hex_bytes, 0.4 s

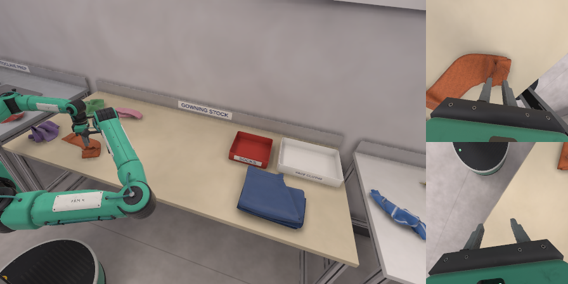R -380 703 741, 0 100 1, -41 -1 91, 61. L -642 822 970, 4 99 -12, 26 -13 -96, 23. Base. Camera 901, 4 62 78, 100 -7 0

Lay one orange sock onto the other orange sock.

7FE7FB8018008008007218018907F195E7FE800CA9800800800
